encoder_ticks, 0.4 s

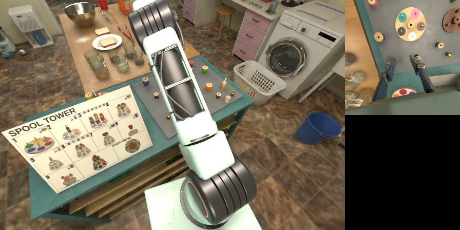R joints -10 55 -21 59 18 69 62, 677 -5 146, 0 -1 -100, -95 -32 0, 50. Torso joints 429. Base. Head -18 54. Camera -11 113 696, 56 -18 -81, -30 -95 0
1935,2677,1810,2718,2247,2829,2757,50,429,0,0,2048,1848,2666

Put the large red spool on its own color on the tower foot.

1993,2687,1807,2736,2180,2724,2562,50,429,0,0,2048,1849,2666
